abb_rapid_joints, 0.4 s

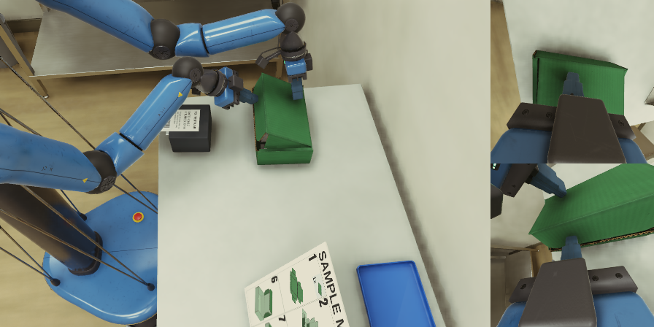R joints -46 19 88 -27 -68 56, 568 152 991, 72 14 -67, -5 -97 -25, 0. L joints 0 41 62 15 -94 1, 699 159 989, 16 -26 -95, -4 -96 26, 0. Torso joints 747. Base. Camera 482 -560 1827, 5 51 -86, 100 -9 0
T_ROB_R: MoveAbsJ [-45.8,19.3,88.2,-27.0,-68.0,55.9], vmax, fine, tool0;
T_ROB_R: g_MoveTo 0.0;
T_ROB_L: MoveAbsJ [0.2,41.3,62.2,15.3,-94.2,1.3], vmax, fine, tool0;
T_ROB_L: g_MoveTo 0.0;
Set_torso [747.4];
Set_base [0.0,0.0,0.0];

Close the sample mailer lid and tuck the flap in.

T_ROB_R: MoveAbsJ [-45.0,20.8,86.3,-23.5,-70.8,53.2], vmax, fine, tool0;
T_ROB_R: g_MoveTo 0.1;
T_ROB_L: MoveAbsJ [0.3,39.2,66.4,15.4,-96.5,1.9], vmax, fine, tool0;
Set_base [0.0,0.1,0.0];
